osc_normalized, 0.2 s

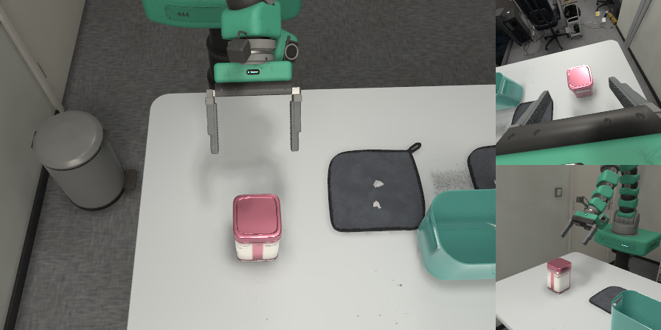R 600 60 202, 76 0 -64, 1 -100 0, 110. Camera 974 48 777, -51 0 -86, 3 100 -1

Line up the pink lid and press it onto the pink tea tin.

done
